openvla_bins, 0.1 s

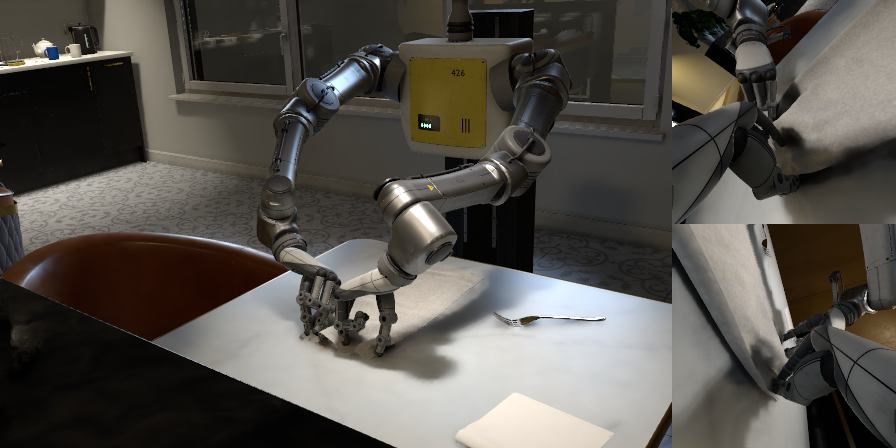R -41 181 1218, -11 93 -36, 82 -12 -57, 0, tips 17 43 134, 18 59 135, 7 49 68, -11 47 60. L 45 198 1160, -4 98 21, 83 16 -54, 30, tips 13 -19 134, 16 -83 135, 7 -46 80, -11 -44 71. Camera 588, -6 -94 -33

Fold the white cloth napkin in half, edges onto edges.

128 128 128 128 128 128 0 128 128 128 128 128 128 128 128 128 128 128 128 129 129 127 128 128 128 63 128 128 128 128 131 128 128 128 128 128 128 128
